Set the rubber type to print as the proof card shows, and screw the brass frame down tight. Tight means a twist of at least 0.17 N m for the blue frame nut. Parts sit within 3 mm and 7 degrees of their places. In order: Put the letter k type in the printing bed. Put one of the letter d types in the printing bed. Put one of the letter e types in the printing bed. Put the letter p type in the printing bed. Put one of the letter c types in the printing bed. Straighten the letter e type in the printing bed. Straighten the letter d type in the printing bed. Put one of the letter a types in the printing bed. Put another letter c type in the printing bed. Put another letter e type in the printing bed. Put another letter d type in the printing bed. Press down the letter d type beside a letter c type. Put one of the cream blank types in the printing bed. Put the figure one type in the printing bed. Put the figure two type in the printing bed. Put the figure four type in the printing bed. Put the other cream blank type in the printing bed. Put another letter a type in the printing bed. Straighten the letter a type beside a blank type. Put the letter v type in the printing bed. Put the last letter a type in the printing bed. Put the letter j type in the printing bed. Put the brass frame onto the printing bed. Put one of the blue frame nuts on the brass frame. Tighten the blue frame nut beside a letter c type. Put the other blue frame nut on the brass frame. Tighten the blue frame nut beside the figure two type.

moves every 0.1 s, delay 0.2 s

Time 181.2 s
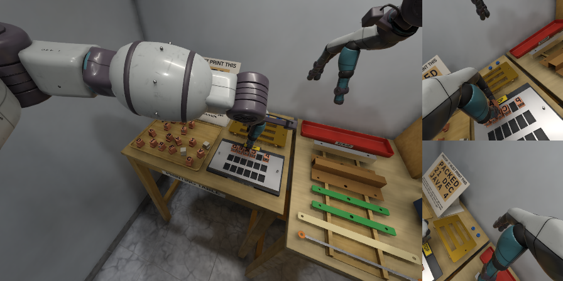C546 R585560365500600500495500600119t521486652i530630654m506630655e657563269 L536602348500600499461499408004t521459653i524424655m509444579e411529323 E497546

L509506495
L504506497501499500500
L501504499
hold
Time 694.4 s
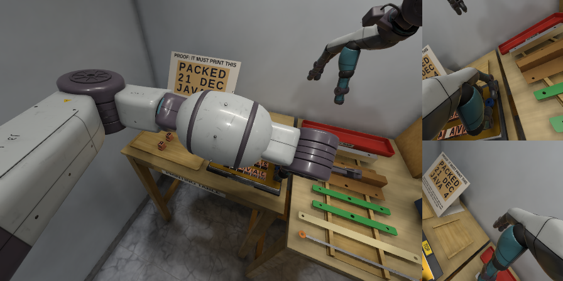C546 R585560365500600500495500600119t521486652i530630654m506630654e656564269 L555615327500600500481500402004t510461634i540428635m509445590e438550328 E497546

Lt511504500i489494500
Lt513503500i488496500
Lt509501500i492500500
Lt504497499i496504499
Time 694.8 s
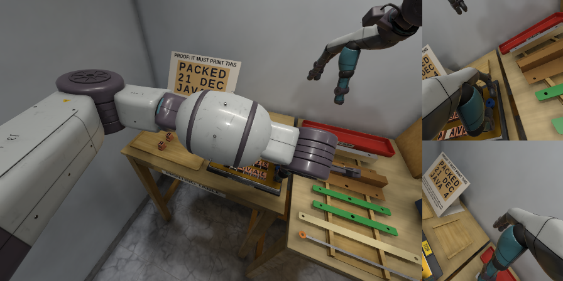C546 R585560365500600500495500600119t521486652i530630654m506630654e657564269 L555615327500600500481500402011t515465633i535422635m509445590e438550328 E497546

Lt501494499i499507499
Lt501494499i500507499
Lt499495499i501506499
Li502505498
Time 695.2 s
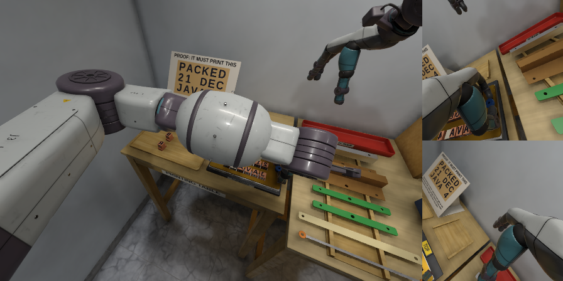C546 R585560365500600500495500600119t521486652i530630654m506630654e656564269 L555615327500600500481500402010t524464633i526423635m509445590e438550328 E497546

Lt497495498i504505498
Lt496494498i505506498
Lt495493498i505506498
Lt495493498i504506498
